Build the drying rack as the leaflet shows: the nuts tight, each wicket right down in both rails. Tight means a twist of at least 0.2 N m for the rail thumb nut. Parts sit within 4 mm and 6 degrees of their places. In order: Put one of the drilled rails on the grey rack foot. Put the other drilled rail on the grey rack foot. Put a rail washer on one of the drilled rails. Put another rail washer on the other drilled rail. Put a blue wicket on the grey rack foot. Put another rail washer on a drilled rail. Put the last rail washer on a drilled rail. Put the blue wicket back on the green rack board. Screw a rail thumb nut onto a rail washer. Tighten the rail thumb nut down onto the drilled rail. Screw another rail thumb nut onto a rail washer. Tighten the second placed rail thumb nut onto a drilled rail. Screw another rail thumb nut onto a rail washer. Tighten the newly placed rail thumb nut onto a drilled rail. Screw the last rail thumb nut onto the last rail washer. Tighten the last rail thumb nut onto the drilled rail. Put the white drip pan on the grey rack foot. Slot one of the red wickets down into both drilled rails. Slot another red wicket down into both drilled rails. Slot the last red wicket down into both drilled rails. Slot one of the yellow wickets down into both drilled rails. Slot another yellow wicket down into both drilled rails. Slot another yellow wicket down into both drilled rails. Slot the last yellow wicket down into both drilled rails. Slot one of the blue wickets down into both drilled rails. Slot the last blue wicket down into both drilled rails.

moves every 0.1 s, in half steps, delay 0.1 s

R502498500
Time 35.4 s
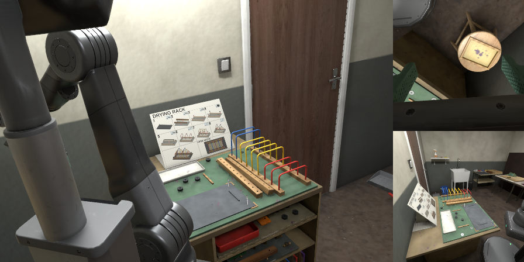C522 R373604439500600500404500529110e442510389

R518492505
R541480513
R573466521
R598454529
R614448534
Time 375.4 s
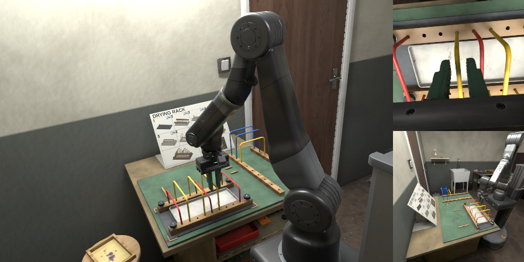C522 R500645464500600500409500458020e534512418

R502470500500504500500
R504438502500510500500
R509408513500522500500
R516394531500534500500
R530406560500544500500
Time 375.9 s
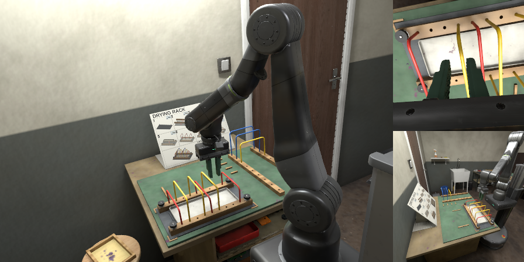C522 R501629466500600500405500470020e542509412

R542428587500548500506
R549458606500548500500
R552484614500548498500
R554498616500548498500
R556500614500546500500
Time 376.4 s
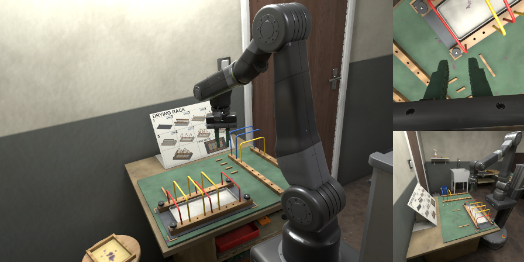C522 R514616493500600500401500515026e546510417

R558500614500544500500
R558500614500546498500
R554502616502546498500
R554502614502546498500
R554510614502546500500
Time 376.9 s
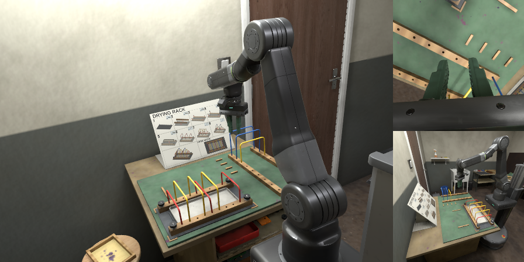C522 R529616525500600499417500555026e544517439

R555522610502548500500
R548548595500554500500
R537572577500554500500
R521574544502540498500
R509560515502524498500
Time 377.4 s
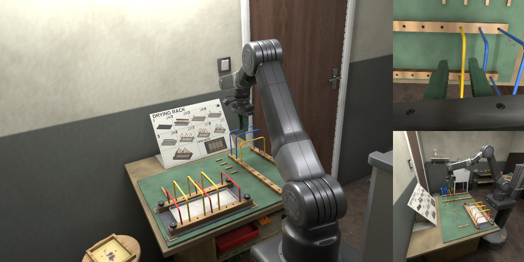C522 R542628551500600499452501588026e545532464

R502532498502510500500
R500510496
R498500498
hold
hold
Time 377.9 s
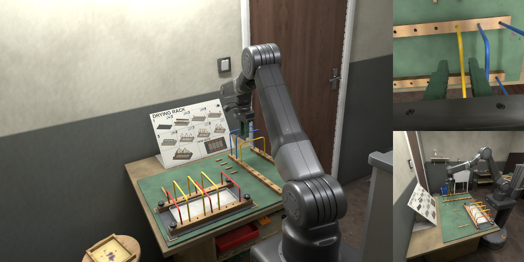C522 R542634552500600499458500591026e545535468

hold
R498498496
hold
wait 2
R498520496
R498542496502502498500
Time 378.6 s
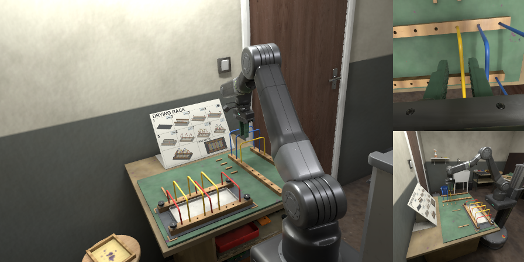C522 R542634551500600500458500591026e545535467

R500550498
R500542498
R500526498
R500512496
hold
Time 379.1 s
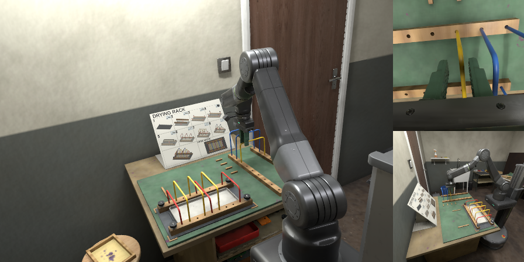C522 R542645551501600500459500591026e544538471

R500500498
R498498500500500500474
hold
R500498496
hold
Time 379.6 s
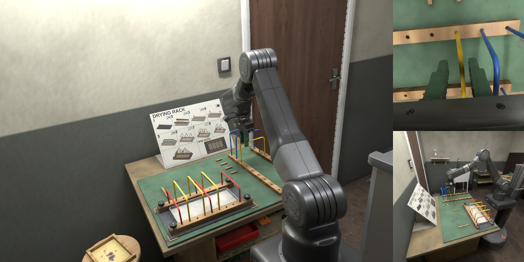C522 R542646551501600500459500591026e544539471

R500498498
hold
hold
hold
R500468496
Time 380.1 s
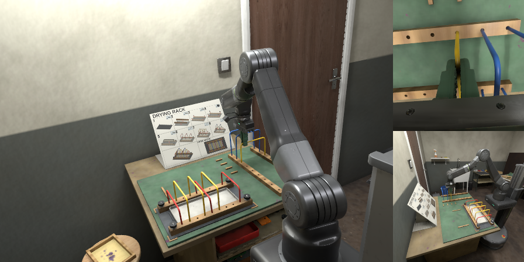C522 R542646551501600500459500591005e544539471

R500436494
R497406488500494500500
R492388477500488500500
R483386457500476500500
R475400432500464500500
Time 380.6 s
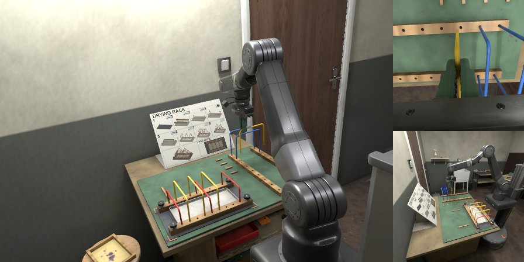C522 R540624548501600501453500588005e545531463

R468432408498450500500
R463462389498438500500
R462486379500434500500
R462496377500434500500
R460500379498434500500
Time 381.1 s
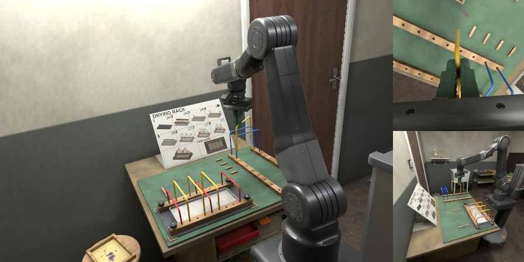C522 R531611519500600501414500551005e546516438

R458500379498432500500
R458500377498432500500
R458504379500434500500
R460524385500436500500
R463548395498442500500
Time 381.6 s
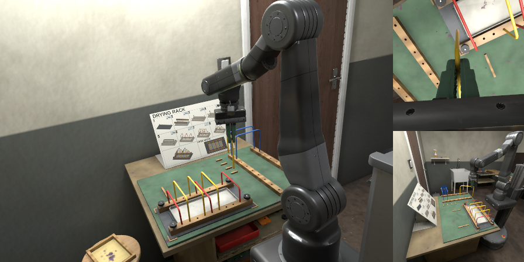C522 R519612486500600501401501489005e551508413

R473578420498456500500
R484598447500470500500
R490590473500484502500
R495566490
R500536498
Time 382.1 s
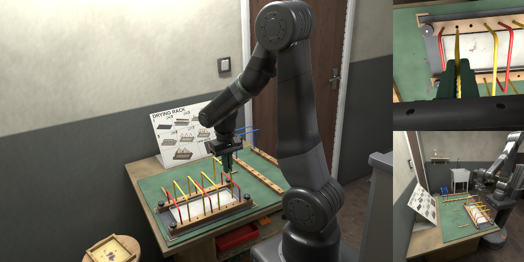C522 R514634470500600501409501458005e547509412

R502512500
R502500500500500500500
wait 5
R502500500
hold
hold
hold
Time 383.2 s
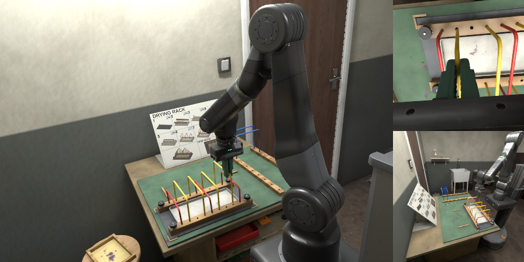C522 R514637470500600501409500459005e544510415

R502502500
R502506500
R502506500
R502504498
R502506498
R500508500
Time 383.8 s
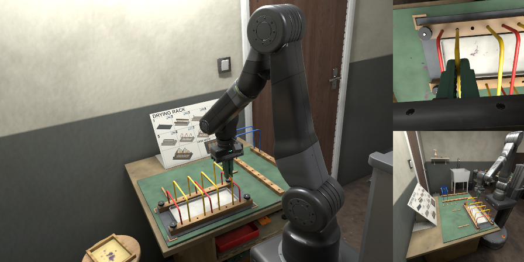C522 R514638470500600500409500459005e543510416

R500508502
R502510500
R502510500
R500510500
R500510500
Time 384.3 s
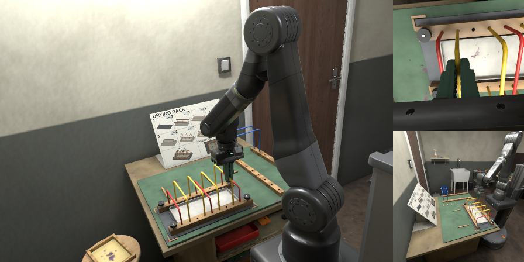C522 R514641470500600500409500459005e541511418

R500510500
R500510498
R500510498
R502508500
hold
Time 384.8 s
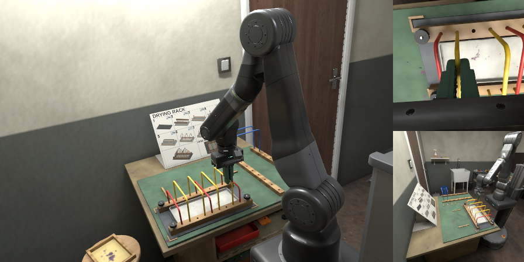C522 R514644470500600501409500459005e539511420

R500502500
hold
hold
R500500500
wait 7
R500500500500500500515
hold
hold
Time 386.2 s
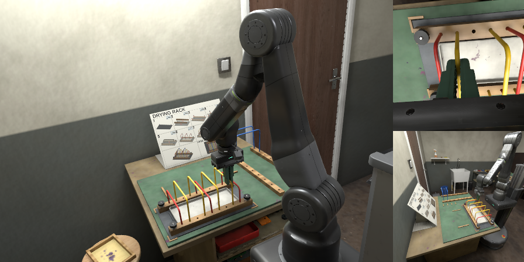C522 R514644470500600501409500459005e539511420

hold
hold
hold
hold
hold
